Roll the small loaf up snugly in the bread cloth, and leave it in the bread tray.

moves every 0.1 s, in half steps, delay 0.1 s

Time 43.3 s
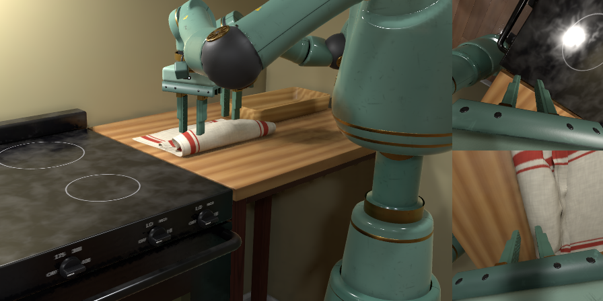C519 R507605619499600501434499575028e577563634 L486592542498600501408498538028e505542472

R524498530500510500500 B500500525
R524500530500510500500 B500500525
R525500530500510498500 B500500525
R526500532500510498500 B500500526
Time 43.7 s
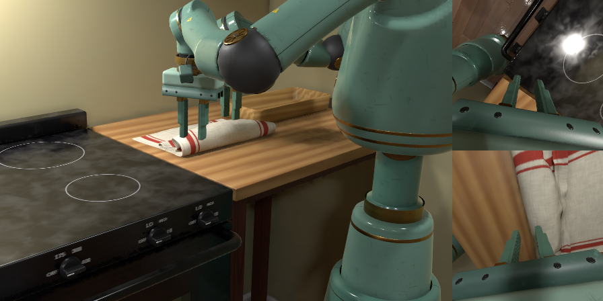C519 R507605619499600501434499575028e576564637 L487592534498600501405498532028e511542465

R525500530500510500500 B500500526
R525500530500510500500 B500500525
R524498530500510500500 B500500525
R524500530500510500500 B500500525
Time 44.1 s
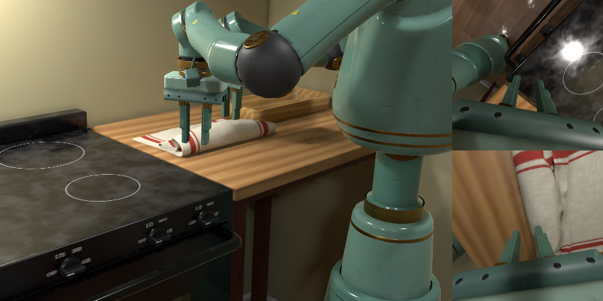C519 R507605619499600501434499575028e575565640 L489592525498600501403498524028e517542459

R524500530500510500500 B500500525
R525500528500510500500e525502516 B500500524
R523500528500508500500e525502514 B500500524
R523500528502508498500e523500516 B500500523
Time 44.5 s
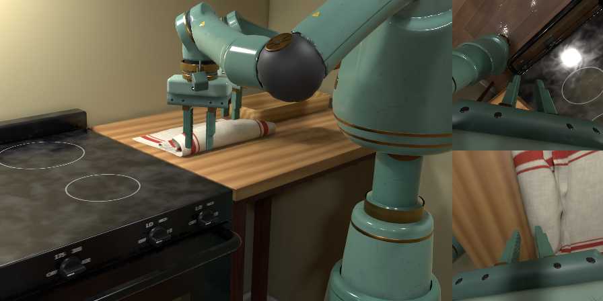C519 R507605618499600501433499575028e573565643 L491592518498600501401498517028e524542454

R521498527500510498500 B500500522
R521500527500510500500 B500500522
R521500527500508500500 B500500521
R521500525500508500500 B500500520
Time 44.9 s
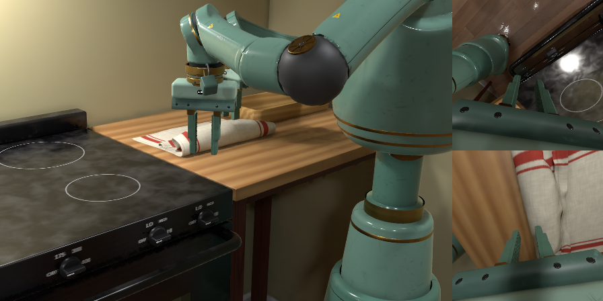C519 R507605619499600501433499575028e572565646 L493592511498600501401498510028e531542449

R520500523500508500500 B500500520
R518500523500506500500 B500500519
R518500521500506500500 B500500518
R516498520500506500500 B500500517
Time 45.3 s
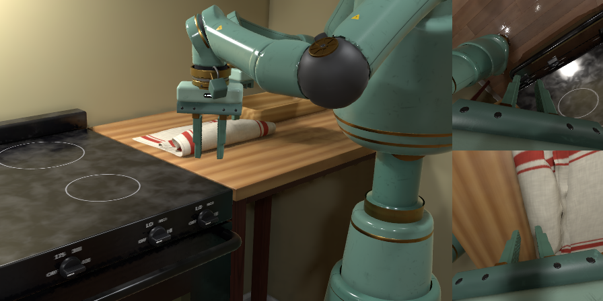C519 R507605618499600501433499574028e571564649 L496592505498600501400498505028e537542445

R516500520500506500500 B500500516
R513500518500506500500 B500500514
R513500516502506498500 B500500513
R513500514500506498500e511500506 B500500512
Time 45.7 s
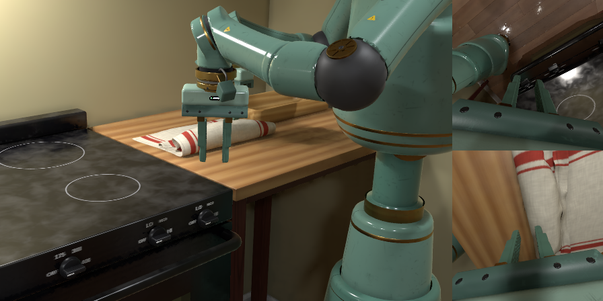C519 R507605618499600501433499574028e570563651 L498592500498600500400498500028e542542443

R511498514500504500500 B500500511
R510498512 B500500510
R508500511500502500500 B500500508
R506500509500504500500 B500500507
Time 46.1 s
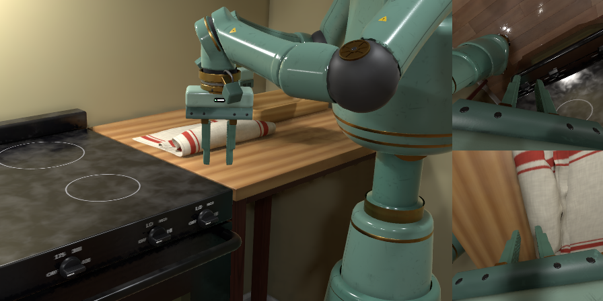C519 R507605618499600501433499574028e569563652 L500592497498600500400498497028e546542441

R505500507 B500500506
R505500503500502500500 B500500504
R505500503 B500500503
hold
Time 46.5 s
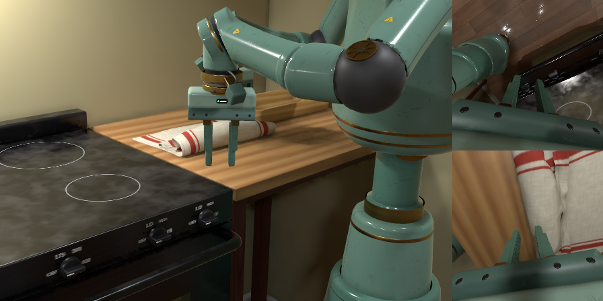C519 R507605618499600501433499574028e569563653 L500592496498600500400498496028e548542440

hold
hold
R500504502
R500508502
R500512502
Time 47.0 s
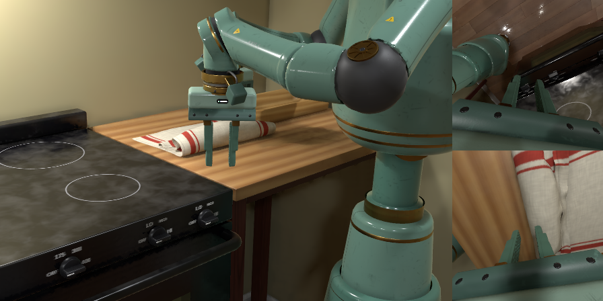C519 R507606619499600501433499574028e569563653 L500592496498600500400498495028e548542440

R500514502500502500500
R500514502
R500510500
hold
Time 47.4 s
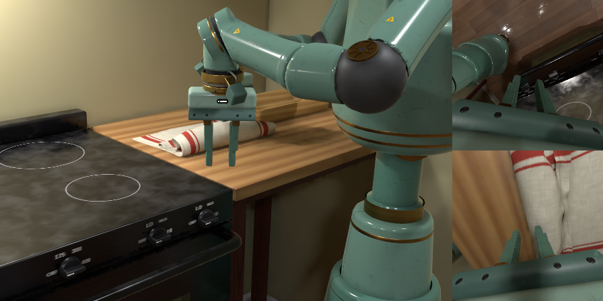C519 R507609619499600501434499575028e570563652 L500592496498600500400498495028e548542440

hold
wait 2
R502502500
hold
R500502500
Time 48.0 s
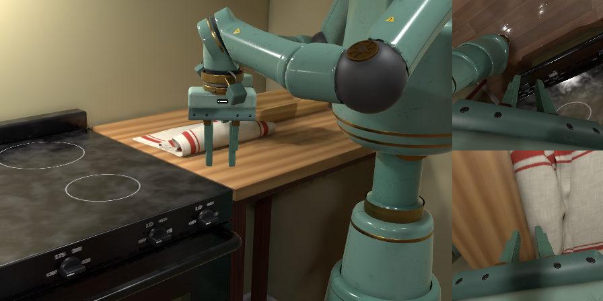C519 R507609619499600501434499575028e570564651 L500592496498600500400498495028e548542440

hold
hold
R500502500
hold
hold
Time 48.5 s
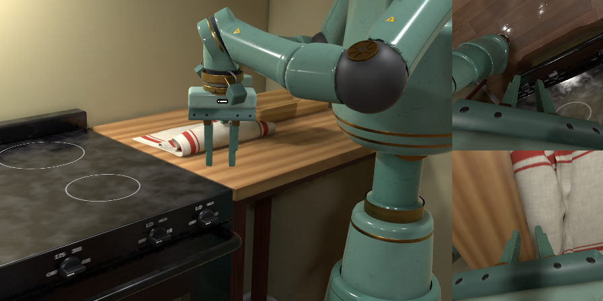C519 R507610619499600501434499575028e570564651 L500592496498600500400498495028e548542440

R502500500
R498500502
R495500507
R492498512
R490496512
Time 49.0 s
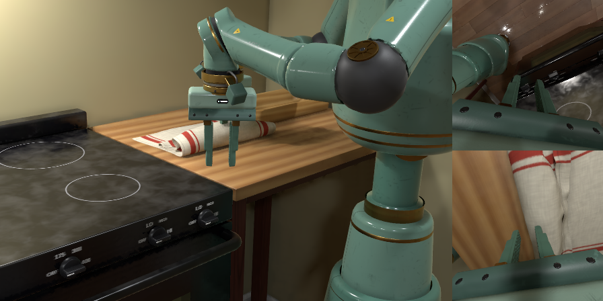C519 R506610620499600501434499575028e570564651 L500592496498600500400498495028e548542440

R490498512
R490498512
R490498512
R490498512
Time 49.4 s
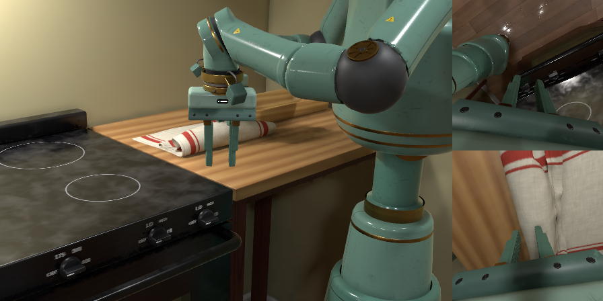C519 R504610622499600501434499575028e569563652 L500592496498600500400498495028e548542440

R490500512
R490502512
R490502512
R490500512
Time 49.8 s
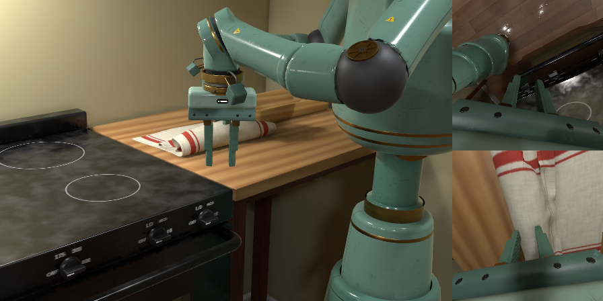C519 R501610625499600501434499575028e568562652 L500592496498600500400498495028e548542440

R490500512
R490500512
R490502512
R492502512
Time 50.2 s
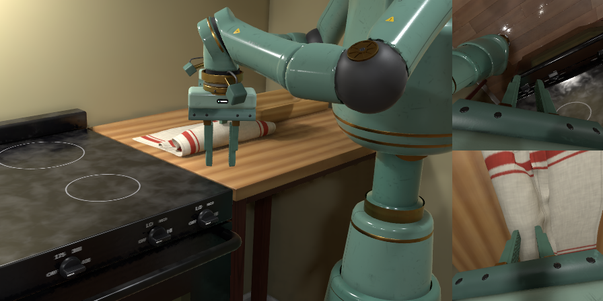C519 R499610627499600501434499575028e567562653 L500592496498600500400498495028e548542440

R492502512
R490502514
R492502512
hold
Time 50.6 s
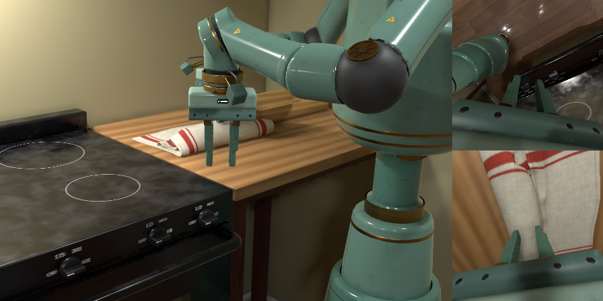C519 R497610630500600500434499575028e566561653 L500592496498600500400498495028e548542440

hold
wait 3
R498502502
R497500505
R497500505
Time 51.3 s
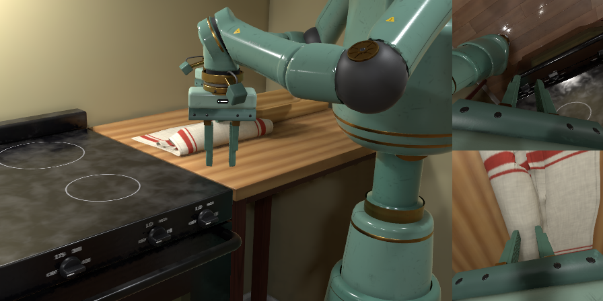C519 R497610630499600500434499575028e565561653 L501592496498600500400498495028e548542440

R497502505
R497502505
R495502507
R495500507
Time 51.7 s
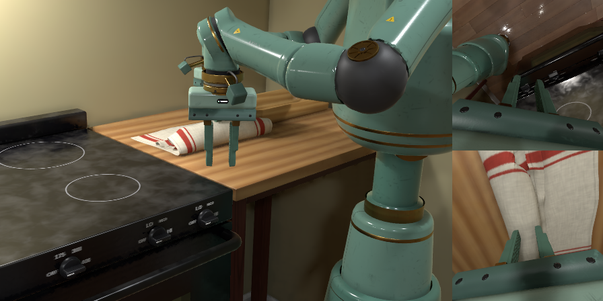C519 R496610631499600500434499575028e565561653 L501592496498600500400498495028e548542440

R495500507
R497502505
R497502505
R497502505
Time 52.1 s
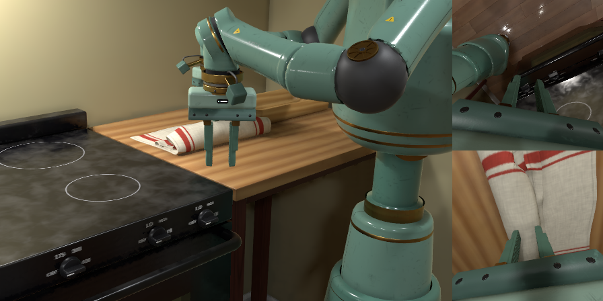C519 R495610632499600500434499575028e564561653 L500592496498600500400498495028e548542440

R495500507
hold
R497502505
R497500505
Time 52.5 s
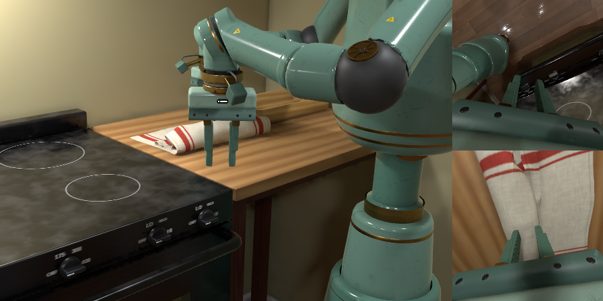C519 R494610633500600501434499575028e564560653 L500592496498600500400498495028e548542440

R495500505
R495500507
R497500505
R499502504
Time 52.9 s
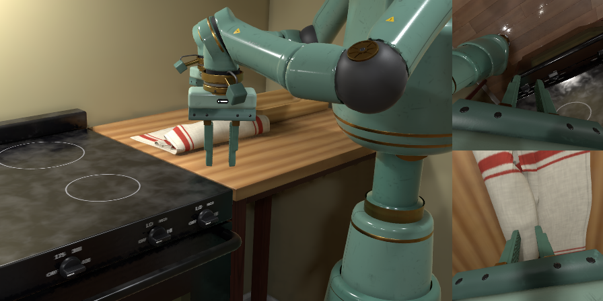C519 R493610634499600501434499575028e563560653 L500592496498600500400498495028e548542440

hold
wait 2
R500500500
hold
hold
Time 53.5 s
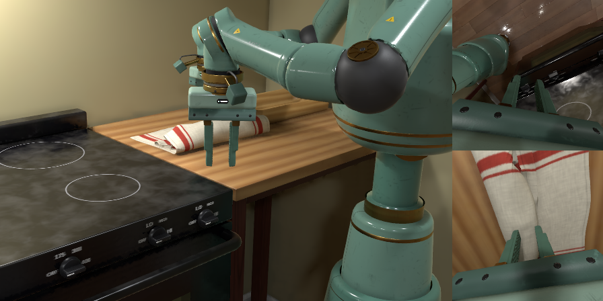C519 R493610634499600501434499575028e563560653 L500592496498600500400498495028e548542440

hold
R500502500
hold
R499502504
R495502505
R495500507
R495502507
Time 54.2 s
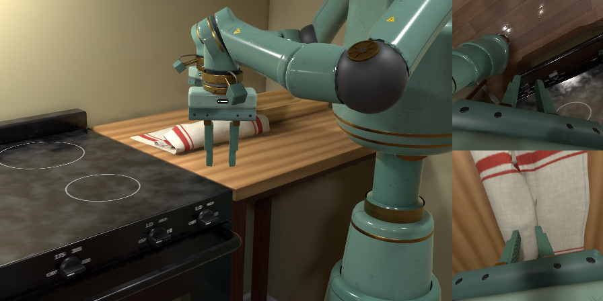C519 R492610635500600500434499575028e562560653 L501592496498600500400498495028e548542440

R495502507
R495500505
R495500505
R495502505
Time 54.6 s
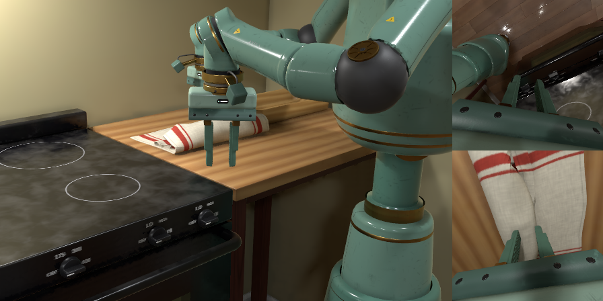C519 R491610636500600501434499575028e562559653 L501592496498600500400498495028e548542440

R495500505
R495500507
R495502507
R495500507
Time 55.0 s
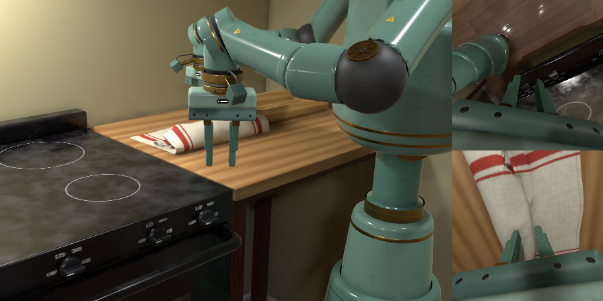C519 R490611637499600501434499575028e561559653 L500592496498600500400498495028e548542440

R497500505
R497502505
R497502505
R495502505
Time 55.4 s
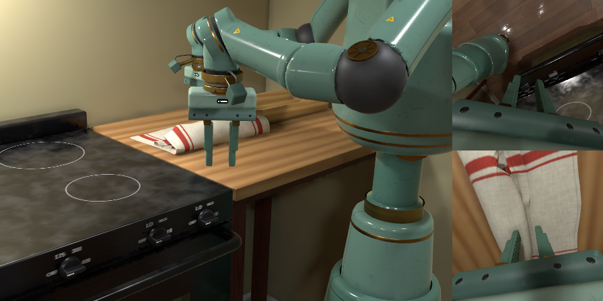C519 R489611639499600501434499575028e560559653 L500592496498600500400498495028e548542440

R495502505
R497502505
R497502505
R495502507
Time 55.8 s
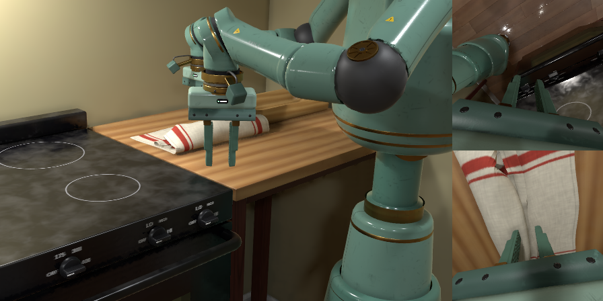C519 R488612640499600501434499575028e560559653 L500592496498600500400498495028e548542440

R495502505
R497502505
R497504505
R497504507
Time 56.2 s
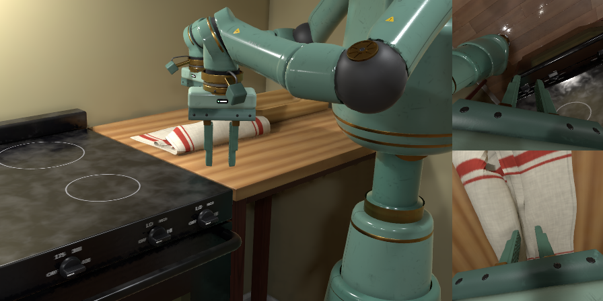C519 R487612641499600501434499575028e559559653 L500592496498600500400498495028e548542440

R497504505
R495502505
R495502505
R497504505
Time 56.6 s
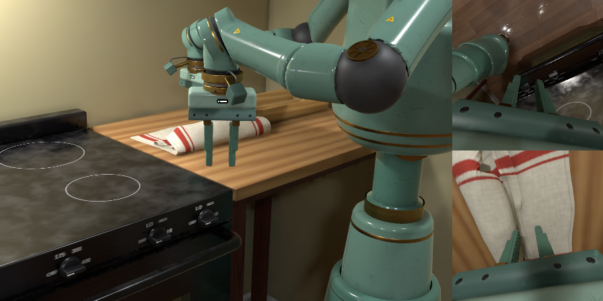C519 R486613642499600501434499575028e558558653 L500592496498600500400498495028e548542440

hold
R500502500
hold
hold
R500500500
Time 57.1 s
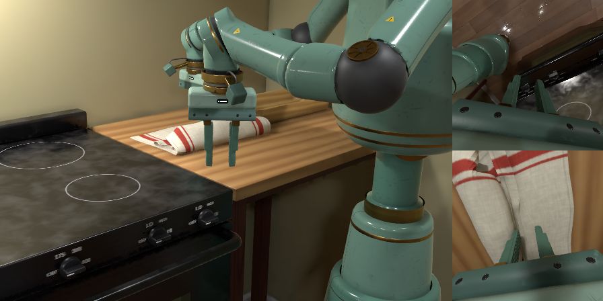C519 R486614642499600501434499575028e558558652 L500592496498600500400498495028e548542440

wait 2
R502494500
R502488500500500498500
R502480500498500498500
R500476500498500498500
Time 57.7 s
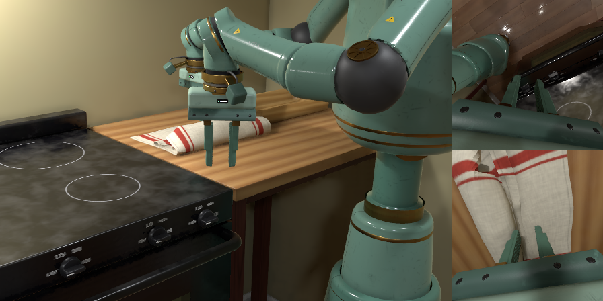C519 R486612642500600500434500575028e558558653 L500592496498600500400498495028e548542440

R502476500497500496500
R504480497497498496503
R507486493495498497500
R512490486495500495493
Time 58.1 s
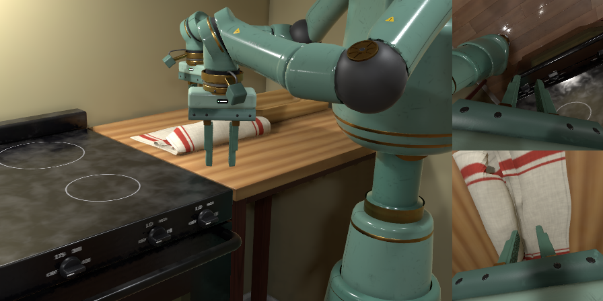C519 R486608642502600498433502574031e557557654 L500592496498600500400498495028e548542440

R521492480495500495500
R524494474495500495495
R526496473495500495500
R526496473495500497500
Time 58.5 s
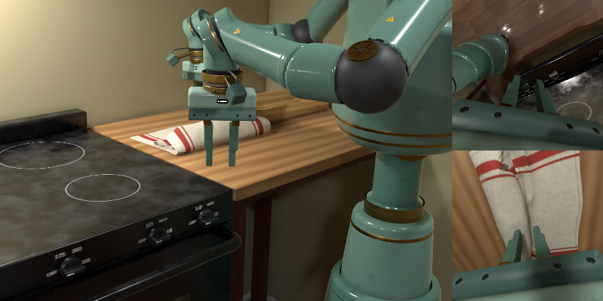C519 R490607637505600495433507574022e558556655 L500592496498600500400498495028e548542440

R524500476495500497500
R523504478
R521506478497500496500
R521506478e511510494
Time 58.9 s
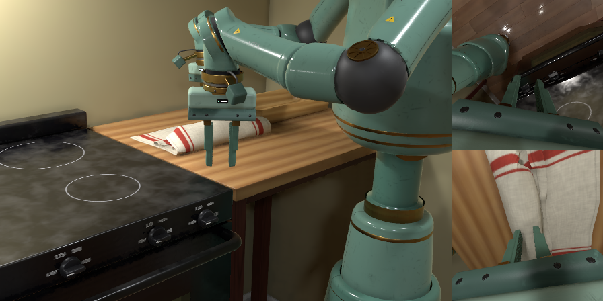C519 R495607632507599492433510574022e560557656 L500592496498600500400498495028e548542440

R519506480498500498500
R517506483498500498500
R510504488498500498500
R507504493
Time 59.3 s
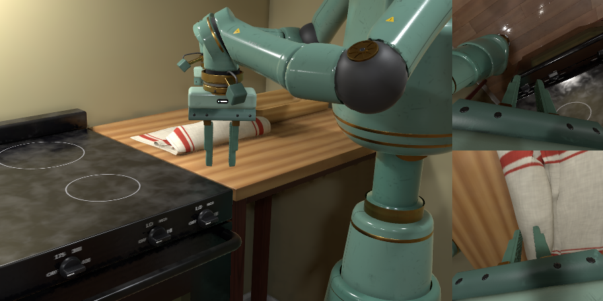C519 R499608628509599491434512574022e563559655 L500592496498600500400498495028e548542440

R504502497
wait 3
R500500500
R500502500
hold
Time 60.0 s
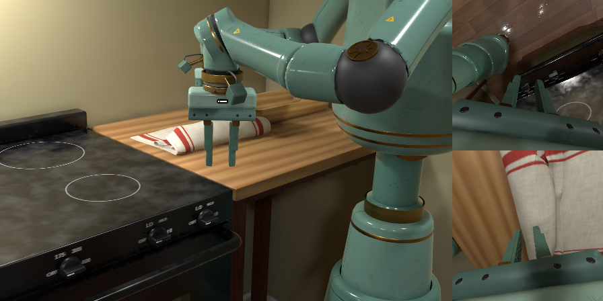C519 R500609628509599490434513574022e563559655 L500592496498600500400498495028e548542440

R502502500
R502502500
hold
R500502500
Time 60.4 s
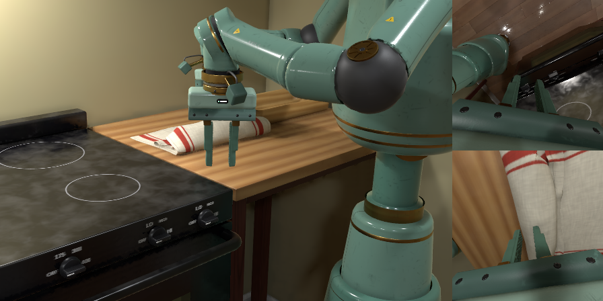C519 R500609627509599490434513574022e563559655 L500592496498600500400498495028e548542440

hold
R502502500
R500502502
R498502502
R497502505
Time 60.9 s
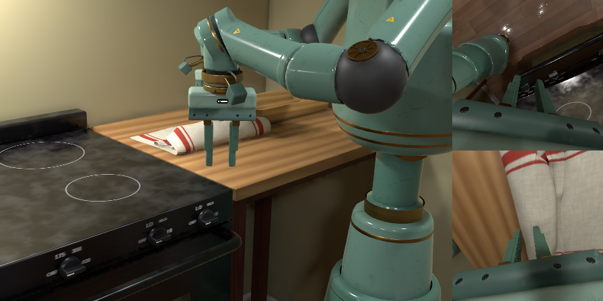C519 R500610627509599491434513574021e563559654 L500592496498600500400498495028e548542440

R495502507
R495502507
R495502505
R495502505
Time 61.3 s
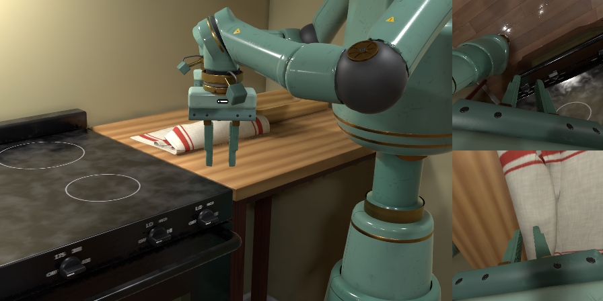C519 R499610629509599491434513574021e563559654 L500592496498600500400498495028e548542440

R495502507
R497502507
R497502505
R495502505
